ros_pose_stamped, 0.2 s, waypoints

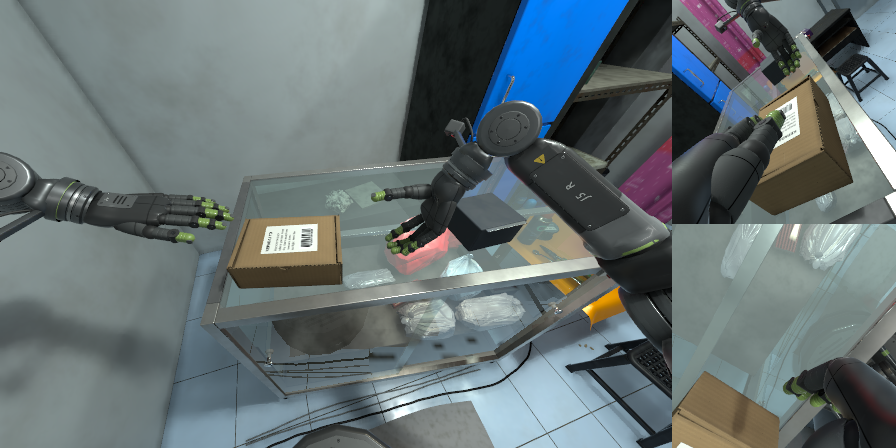R 510 -30 127, -18 92 -34, 0 -35 -94, 96, tips 15 -12 123, 21 102 125, 4 106 126, -13 107 122, -27 103 103. L 418 347 105, 11 -22 -97, -37 90 -24, 30, tips 55 -104 74, 27 -144 97, 4 -153 102, -18 -145 98, -40 -123 85. Base. Head 8 32. Camera 185 14 423, 71 12 -69, 14 -99 -3
right_pose: {position: {x: 0.5105, y: -0.0296, z: 0.1272}, orientation: {x: -0.818, y: -0.052, z: 0.076, w: 0.567}}
right_gripper: {position: 0.0960}
right_thumb: {thumb_x: 0.0146, thumb_y: -0.0118, thumb_z: 0.1227}
right_index: {index_x: 0.0208, index_y: 0.1023, index_z: 0.1253}
right_middle: {middle_x: 0.0038, middle_y: 0.1063, middle_z: 0.1255}
right_ring: {ring_x: -0.0126, ring_y: 0.1066, ring_z: 0.1216}
right_little: {little_x: -0.0274, little_y: 0.1029, little_z: 0.1030}
left_pose: {position: {x: 0.4178, y: 0.3473, z: 0.1052}, orientation: {x: -0.192, y: 0.974, z: -0.119, w: 0.033}}
left_gripper: {position: 0.0295}
left_thumb: {thumb_x: 0.0553, thumb_y: -0.1039, thumb_z: 0.0744}
left_index: {index_x: 0.0271, index_y: -0.1436, index_z: 0.0968}
left_middle: {middle_x: 0.0043, middle_y: -0.1532, middle_z: 0.1020}
left_ring: {ring_x: -0.0180, ring_y: -0.1448, ring_z: 0.0976}
left_little: {little_x: -0.0397, little_y: -0.1229, little_z: 0.0853}
base: {forward: 0.0000, left: 0.0000, turn_left: 0.000}
head: {pan: 0.139, tilt: 0.559}

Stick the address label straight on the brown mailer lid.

right_pose: {position: {x: 0.5085, y: -0.0442, z: 0.1422}, orientation: {x: -0.818, y: -0.052, z: 0.077, w: 0.567}}
right_thumb: {thumb_x: 0.0147, thumb_y: -0.0119, thumb_z: 0.1227}
right_index: {index_x: 0.0209, index_y: 0.1062, index_z: 0.1238}
right_middle: {middle_x: 0.0039, middle_y: 0.1059, middle_z: 0.1255}
right_ring: {ring_x: -0.0126, ring_y: 0.1065, ring_z: 0.1218}
right_little: {little_x: -0.0277, little_y: 0.1048, little_z: 0.1025}
left_pose: {position: {x: 0.4053, y: 0.3647, z: 0.1178}, orientation: {x: -0.214, y: 0.970, z: -0.114, w: 0.026}}
left_gripper: {position: 0.0294}
left_thumb: {thumb_x: 0.0553, thumb_y: -0.1038, thumb_z: 0.0745}
left_index: {index_x: 0.0272, index_y: -0.1436, index_z: 0.0967}
left_middle: {middle_x: 0.0043, middle_y: -0.1535, middle_z: 0.1015}
left_ring: {ring_x: -0.0180, ring_y: -0.1448, ring_z: 0.0977}
left_little: {little_x: -0.0394, little_y: -0.1226, little_z: 0.0852}
base: {forward: 0.0000, left: 0.0001, turn_left: 0.000}
